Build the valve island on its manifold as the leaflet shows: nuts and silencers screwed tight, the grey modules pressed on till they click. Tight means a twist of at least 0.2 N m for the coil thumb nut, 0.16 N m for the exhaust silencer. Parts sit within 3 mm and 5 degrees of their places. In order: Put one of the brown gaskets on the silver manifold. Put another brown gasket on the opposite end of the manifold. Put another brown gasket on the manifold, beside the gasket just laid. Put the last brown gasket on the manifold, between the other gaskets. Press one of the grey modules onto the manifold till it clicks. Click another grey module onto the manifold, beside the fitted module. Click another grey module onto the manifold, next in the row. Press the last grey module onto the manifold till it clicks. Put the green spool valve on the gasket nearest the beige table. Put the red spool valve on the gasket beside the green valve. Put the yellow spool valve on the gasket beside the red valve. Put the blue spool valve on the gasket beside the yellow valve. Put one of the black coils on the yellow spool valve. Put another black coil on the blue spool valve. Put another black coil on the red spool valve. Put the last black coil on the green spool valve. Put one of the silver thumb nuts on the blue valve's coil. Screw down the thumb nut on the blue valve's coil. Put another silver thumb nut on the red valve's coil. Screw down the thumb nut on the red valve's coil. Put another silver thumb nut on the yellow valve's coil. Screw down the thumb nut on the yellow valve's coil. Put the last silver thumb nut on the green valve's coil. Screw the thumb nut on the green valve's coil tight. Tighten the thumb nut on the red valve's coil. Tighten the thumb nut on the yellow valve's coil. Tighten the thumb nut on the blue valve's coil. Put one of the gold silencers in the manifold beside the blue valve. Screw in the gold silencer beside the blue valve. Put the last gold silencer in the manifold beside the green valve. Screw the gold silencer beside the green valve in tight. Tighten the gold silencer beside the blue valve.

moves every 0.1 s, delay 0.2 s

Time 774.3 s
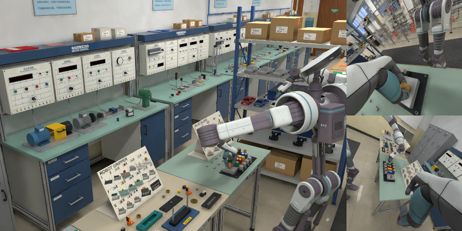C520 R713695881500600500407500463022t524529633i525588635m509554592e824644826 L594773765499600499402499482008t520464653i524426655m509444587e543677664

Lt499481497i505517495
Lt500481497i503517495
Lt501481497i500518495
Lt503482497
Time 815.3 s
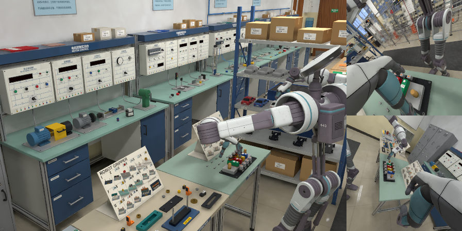C520 R713695881500600500407500463022t524529633i525588635m509554592e824643826 L594755765499600499401499483119t521514652i533376655m509370655e543671661

L498520498500505499500t500488500i500506499m500510500
L499510499501503500500t500490500i500506499m500510500
Lt500491500i500507499m500510500
Lt500490500i500509500m500511500
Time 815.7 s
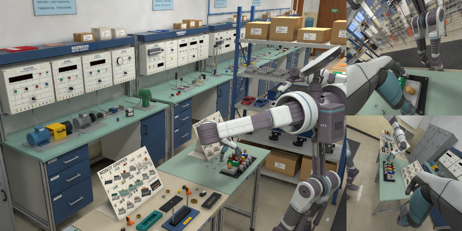C520 R713696881500600500407500463022t524529633i525588635m509554592e824644826 L593764764501600499401501490101t521501654i533381655m509378655e543674663

Lt500489500i500510500m500511500
Lt500490500i500510500m500511500
Lt500491500i500510500m500511500
Lt500492500i500511500m500511500
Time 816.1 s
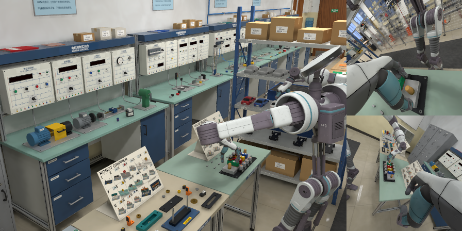C520 R714695881500600500407500463022t524529633i525588635m509554592e824644826 L593765764500600500400500491077t521489654i533392655m509391655e543674663

Lt500492500i500511500m500511500
Lt500492500i500511500m500511500
Lt500493500i500505500m500505500
Lt500497500i500505500m500504500
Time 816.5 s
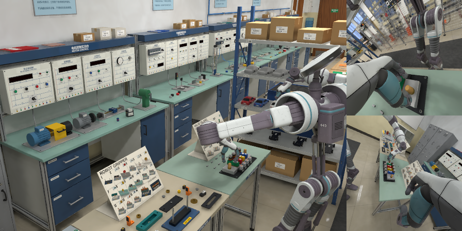C520 R713695881500600500407500463022t524529633i525588635m509554592e824644826 L593765764500600500400500491052t521478654i533405655m509405655e543674663

Lt500501500i500502500
L500501500t500496499i500504499m500504499
L501503501t500499500i500501500m500501500
L501506501500501500500t500498500
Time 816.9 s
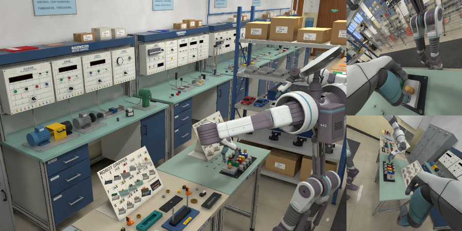C520 R713695881500600500407500463022t524529633i525588635m509554592e824644826 L593765764500600500400500491040t521473654i533413655m509413655e543674663

L501510501
L500514500
L500516500
L500516499
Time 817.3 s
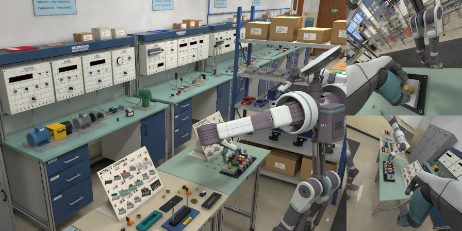C520 R713695881500600500407500463022t524529633i525588635m509554592e824644826 L594768764500600500400500492037t521471653i533414655m509413655e543676665

L500514500500500501500
L500511500
L501508501
Lm500496501
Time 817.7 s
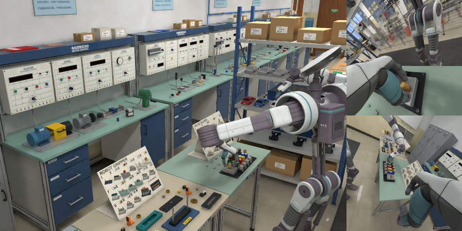C520 R713695881500600500407500463022t524529633i525588635m509554592e824644826 L593774764500600500400500492035t521470653i533414655m509416654e543678666

hold
Lt500496500i500504500m500502501
Lt500494500i500506500m499504501
Li500506500m499505500
Lt500495500i500506500m499506500
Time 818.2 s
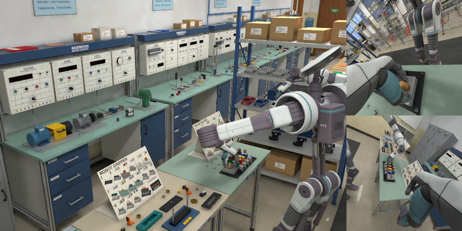C520 R713695881500600500407500463022t524529633i525588635m509554592e824644826 L593775764500600500400500492032t522469653i533416655m510417655e544679666

Lt500495500i500506500m500505500
Lt500495500i500506500m500505500
L500500500t500495500i500501500m500505500
Lt500500499m500505500
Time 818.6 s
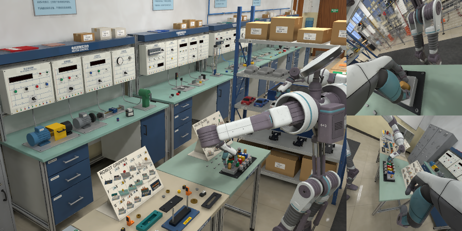C520 R713695881500600500407500463022t524529633i525588635m509554592e824644826 L594775764500600500400500492019t522463653i533422655m509424655e544679666

Lt500495498i500505498m500502499
Lt501486496i499510497m499505497
Lt502479494i498512497m499508496
Lt502481495m499507497
Li498510497
L500501500500503500500m500508496
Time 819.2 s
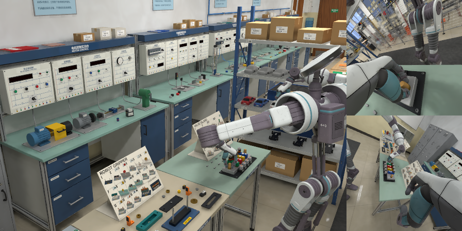C520 R713695881500600500407500463022t524529633i525588635m509554592e824644826 L594775764500600500400500492013t522460653i534425655m509428654e544679666

L500501500500508500500t502481494i498511496
L500501500500512500500
L500501500499514500500t501477492i498513495m500509495e499501515
L500500499499514500500t501476491i498514495m500510495
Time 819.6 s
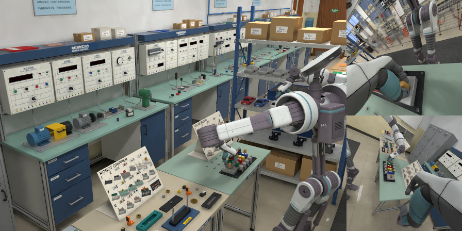C520 R713695881500600500407500463022t524529633i525588635m509554592e824644826 L594775765500600500400500499013t523460653i534425655m509428654e544679667

L501500499500514500500
L501500499500514500500t498476491i497515495
L501500498499515501500t497476492m499509496
L500500498499513501500
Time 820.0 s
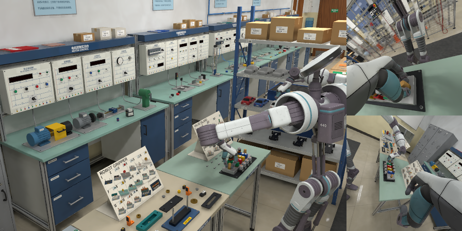C520 R713696882500600500407500463022t524529633i525588635m509554592e824644826 L594775765501600500402500518012t525459653i534424655m509429654e544680673

L500500498499509500500
L500500499500506500500
L500500498500505500500
L501500498499505501500t495477492
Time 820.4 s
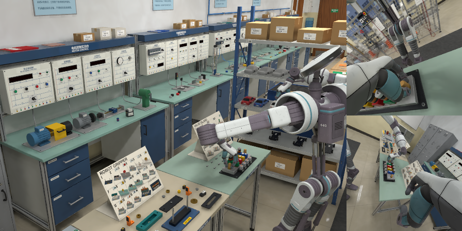C520 R713696881500600500407500463022t524529633i525588635m509554592e824644826 L594775765500600500406500534011t526459653i534424655m508430654e544682678

L501500498499505501500
L500500498500506500500
L500500498500506500500t494477491m501506496
L500500498499505500500
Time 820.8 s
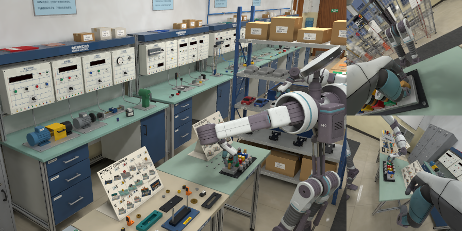C520 R713696881500600500407500463022t524529633i525588635m509554592e824644826 L594775765500600500408500539011t526459653i534424655m508431654e544682679

L500500499500500500500
hold
Lt493477492m500506497
hold
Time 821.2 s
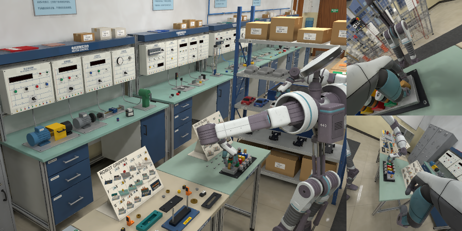C520 R713696882500600500407500463022t524529633i525588635m509554592e824644826 L594775765501600500409501541011t525459653i534424655m509431653e544682681

hold
L500500500500500500500
hold
Lt503478493i497517495m500507497
hold
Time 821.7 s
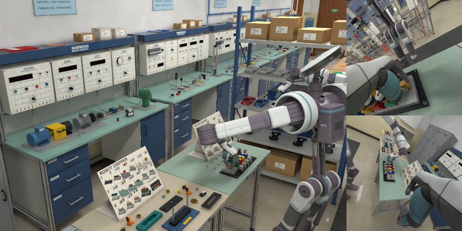C520 R713695881500600500407500463022t524529633i525588635m509554592e824644826 L594775765501600500409501541009t517457652i534424655m509431653e544682680

L500500500500500500500t506479493i497517494
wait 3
Lt507478493i497517494m499507496
Lt504488497i498510497m500504498
Lt500499500i500501500m500501500
Lt500501500i499499500m500499501
Lm500498501
Lt500500499i499499500m500498500
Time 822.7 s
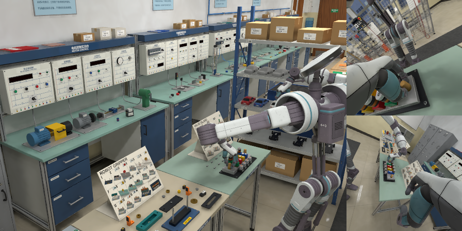C520 R714695881500600500407500463022t524529633i525588635m509554592e824644826 L594775765501600500409501541011t516458653i535423656m509432654e544682680

Lt500501500m500497500
Lt500504500i500496500m500494500
Lt503509500i500493498m500486500
Lt504511500i499490498m500483500
Lt504507501i499495500m500490501
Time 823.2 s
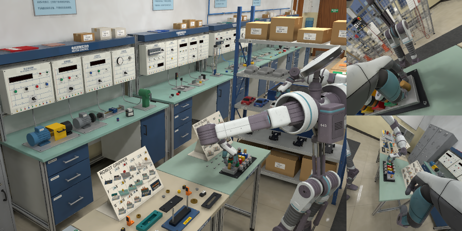C520 R713695881500600500407500463022t524529633i525588635m509554592e824644826 L594775765501600500409501541018t516461652i534420656m509427654e544682680

Lt503503501
Li500501500
L500497500
L500492499
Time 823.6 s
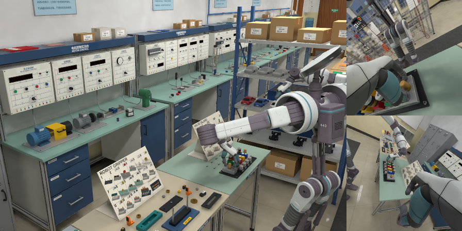C520 R713695881500600500407500463022t524529633i525588635m509554592e824644826 L594775765501600501409501541036t520470653i533413655m509414655e544682680

L499484499
L500475500
L500469501500499501500t500501500m500499500
L502468503500497501500
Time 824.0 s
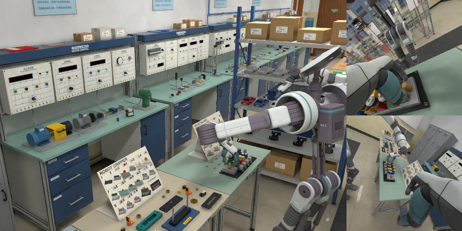C520 R713695881500600500407500463022t524529633i525588635m509554592e824644826 L594769765501600501409501541036t521470653i533414654m509414655e543680678

L508471510499494500500e497490503
L517474525499491499500e499494516
L526481539499490500500e502501530
L532489549500490500500e505507541
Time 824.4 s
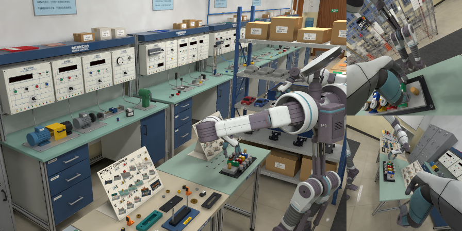C520 R713695881500600500407500463022t524529633i525588635m509554592e824644826 L596758767500600500406500535037t521471653i533414654m509413655e542676678

L536497552500490500500e507510547
L537499553500490500500e510511548
L537498553501490500500e512510548
L537500553501490500500e515509547
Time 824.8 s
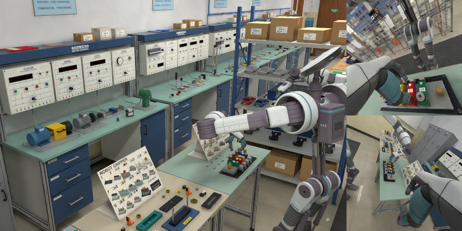C520 R713696881500600500407500463022t524529633i525588635m509554592e824644826 L609753787500600499402500521037t521471653i533414654m509413655e544678694

L537505550501490500500e516511545
L533509548501490500500e517511540
L528516540501490500500e516512532
L521522530501490500500
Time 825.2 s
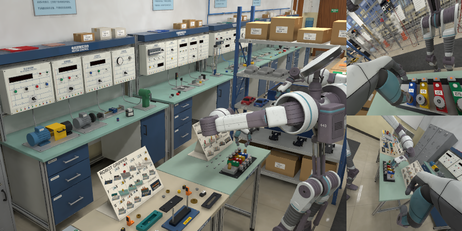C520 R713695881500600500407500463022t524529633i525588635m509554592e824644826 L625753809500600499400500507037t521471653i533414654m509413655e550682714

L513524519502491500500
L506523508502493500500
L502517502
L500509499501498500500
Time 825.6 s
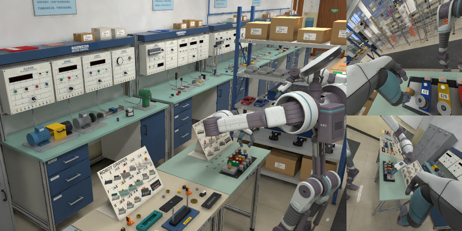C520 R713696881500600500407500463022t524529633i525588635m509554592e824644826 L633763820500600499400500493037t521471653i533414654m509413655e557689725

hold
hold
hold
hold
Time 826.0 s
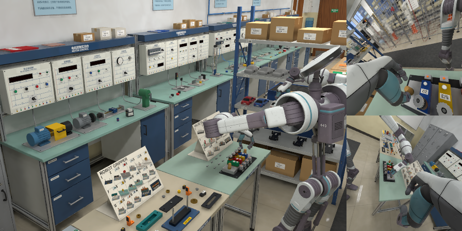C520 R713695881500600500407500463022t524529633i525588635m509554592e824644826 L633765820500600500400500491037t521471653i533414654m509413655e557690724

L499500500
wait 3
L500503501
L499506502
L499510502
L500513501
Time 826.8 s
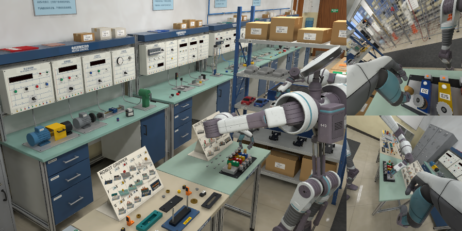C520 R713695881500600500407500463022t524529633i525588635m509554592e824644826 L633766820500600500400500491037t521471653i533414654m509413655e557690724

L500515500
L500515499e503504501
L500513500e502502501
L500510500
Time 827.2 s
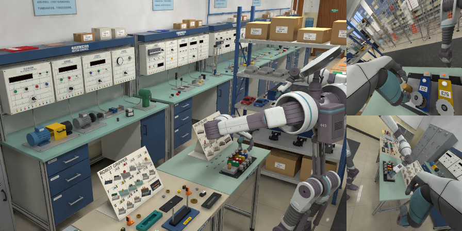C520 R713695881500600500407500463022t524529633i525588635m509554592e824644826 L632771821500600500400500491037t521471653i533414654m509413655e558693725

L501507499500501500500
hold
hold
Lt501497500m500502500
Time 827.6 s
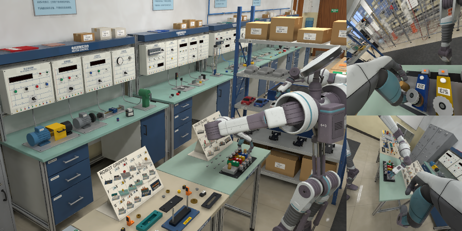C520 R713696881500600500407500463022t524529633i525588635m509554592e824644826 L632775821500600500400500491037t521471653i533414654m509413655e559694725

Lt501494500i500504500m500505500
Lm500505500
Lt500495500i500504500m500506500
Lt500496500i500504500m500505500
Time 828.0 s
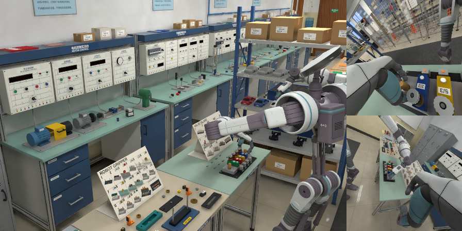C520 R713695881500600500407500463022t524529633i525588635m509554592e824644826 L632775821500600500400500492033t521468653i534415654m509415655e559694725

Lt500496500i500504500m500506500
Lt500496500i500504500m500506500
Lt500496500i500504500m500506500
Lt500501500i500504501m500501500
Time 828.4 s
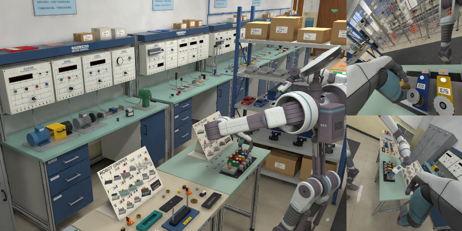C520 R713695881500600500407500463022t524529633i525588635m509554592e824644826 L632775821500600500400500492021t522462653i534420654m509422655e559694725

Li500504500m500500499
Lt500493498i500501499m500504498
Lt501483496i499504498m500508497
Lt501483496i499505498m500508497
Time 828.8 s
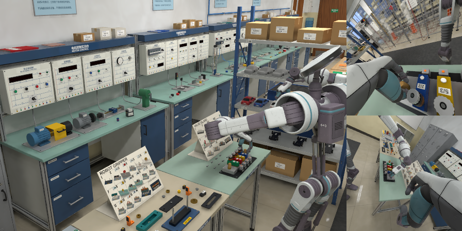C520 R714695881500600500407500463022t524529633i525588635m509554592e824644826 L633775821500600500400500492017t522462653i534424655m509425655e559694725

Lt501483495i499507498m499509497
Lt501483495m499510496
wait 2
L500500500500505500500
L500500500500511500500
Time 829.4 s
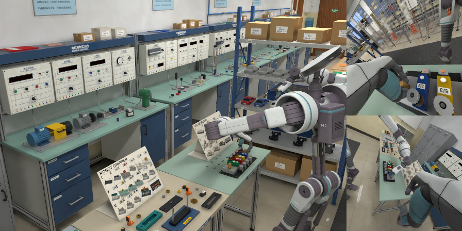C520 R713695881500600500407500463022t524529633i525588635m509554592e824644826 L632775821500600500400500492014t522460653i534425654m509426655e559694725

L500500500500514500500t501482494m500510495
L500500500500514500500t500480493i498508497m500511495
L501500500499514501500t499477492i498510497m499512495
L501500499499514501500i498511496
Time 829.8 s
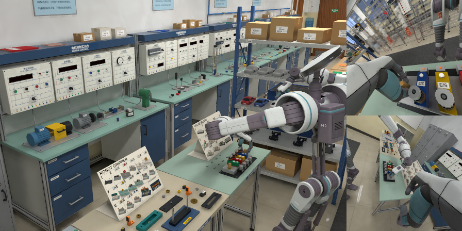C520 R713695881500600500407500463022t524529633i525588635m509554592e824644826 L632775821500600501400500504013t524459653i534424654m509427655e561695728

L500500499499514501500i498512496
L500500499500513500500t497477492e506496514
L500500499500511500500
L500500499499507501500
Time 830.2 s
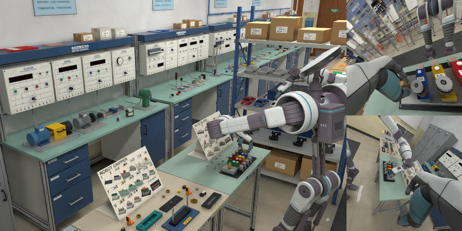C520 R713695881500600500407500463022t524529633i525588635m509554592e824644826 L632775821500600500403500523012t525459653i533424654m507428654e564695733

L500500499499505501500t495477491m501509495
L500500499500505501500
L500500499500505500500t494477491
L500500498499505500500
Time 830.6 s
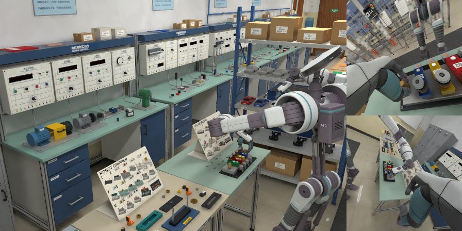C520 R713695881500600500407500463022t524529633i525588635m509554592e824644826 L633775822500600500406500535012t526459653i533424654m508429654e566694737

L499500498499505501500t493477492
L500500498500505501500
L500500499500499500500
Lt492477491
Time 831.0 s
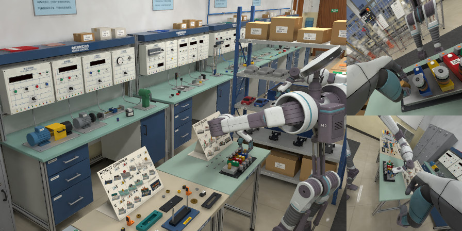C520 R713696881500600500407500463022t524529633i525588635m509554592e824644826 L633775822500600500408500540012t526459653i534423654m508429654e567694738

hold
hold
Lt492478492
L500500500500500500500
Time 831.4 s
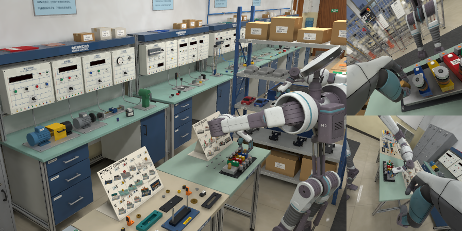C520 R713695881500600500407500463022t524529633i525588635m509554592e824644826 L633775822501600500408501539012t525458653i534423654m508429654e566694738

hold
hold
hold
Lt494484495i499508498m500507497
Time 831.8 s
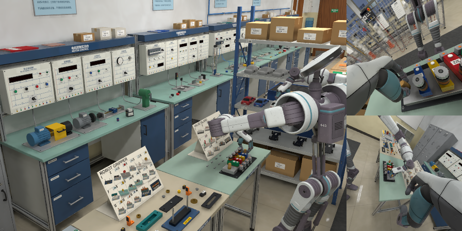C520 R713695881500600500407500463022t524529633i525588635m509554592e824644826 L633775822501600501408501539012t524458653i534423654m508429654e566694738

Lt498495499i500502499m500502499
Lt501500500i500499500m500499500
Lt502501500
Lm500498500
Lt501501500i500499500
Lt501503500i500497500m500496500
Lt500507500i499492500m500489500
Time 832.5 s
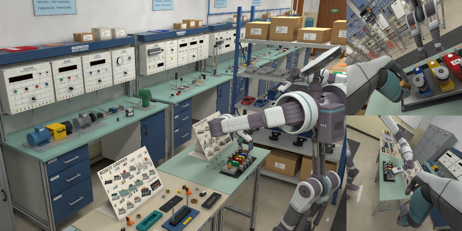C520 R713695881500600500407500463022t524529633i525588635m509554592e824644826 L633775822501600500408501539016t523461653i534421655m508427654e566694738

Lt499509500i500491500m500487500
Lt499506500i500495500m501491500
Lt499503500i500499500m501497500
Li500502500
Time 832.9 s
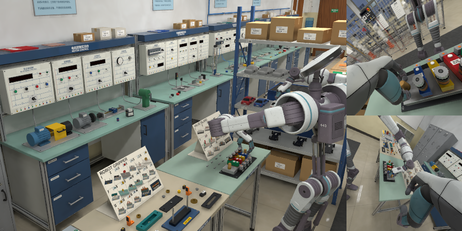C520 R713695881500600500407500463022t524529633i525588635m509554592e824644826 L633775822501600500408501539034t523469653i534413655m508415654e567694738

L500499500t499500500
L500494500
L500486500
L500477500
L499471499500499500500
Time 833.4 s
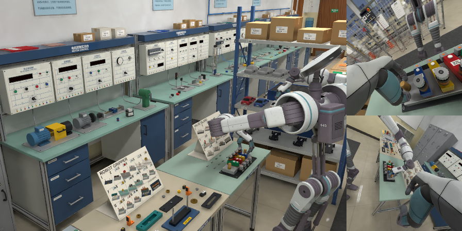C520 R713695881500600500407500463022t524529633i525588635m509554592e824644826 L633773822501600500408501539035t522470653i534414655m509414654e566694738

L495470497499495500500e489484493
L488471494499491500500
L475469488500487500500
L463467482500485500500
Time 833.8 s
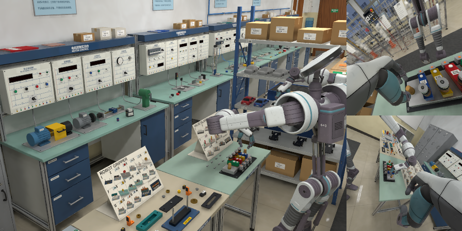C520 R714695881500600500407500463022t524529633i525588635m509554592e824644826 L631762821500600500406500535035t522470653i534414655m509414654e563689736

L454465478500484499500e471479453
L452465476500484499500e473477450
L451466475499484500500e476478449
L452466476499484500500e480479450
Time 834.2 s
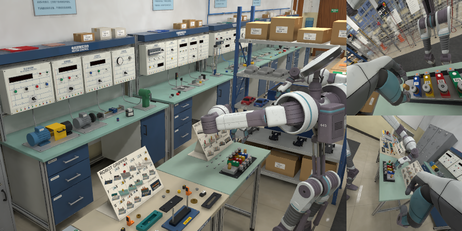C520 R713695881500600500407500463022t524529633i525588635m509554592e824644826 L616747813500600501401500514035t522470653i534414655m509414654e553681721

L451465477499483500500e484479450
L451465476500483500500e487479450
L451465476500484500500e490479452
L450466476499484500500e492481454
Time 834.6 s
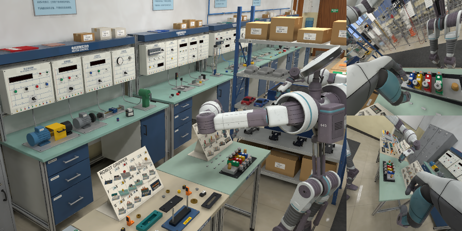C520 R713695881500600500407500463022t524529633i525588635m509554592e824644826 L595733803500600500401500490035t522470653i534414655m509414654e544672699

L451465476499484500500e495481456
L451466476499484500500e497482457
L451465476500483500500e499482459
L452466476500483500500e500484462
